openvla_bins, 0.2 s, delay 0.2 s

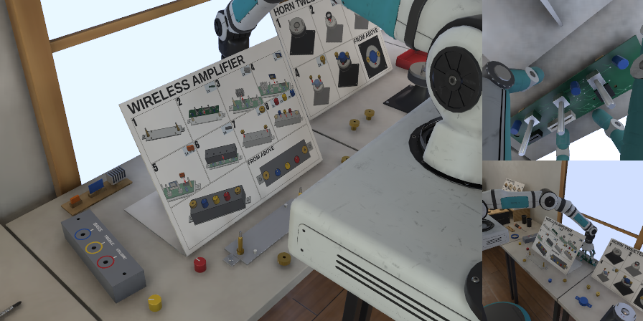R -17 -101 1319, 0 81 58, -72 -40 57, 79, tips 0 -47 147, 113 -37 129, 27 39 147, -27 39 147, -113 -37 129. Base. Camera 1505, 0 -81 -58

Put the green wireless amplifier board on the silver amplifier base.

126 130 130 128 128 128 107 128 134 126 127 128 129 125 125 127 131 125 127 129 128 129 128 128 128
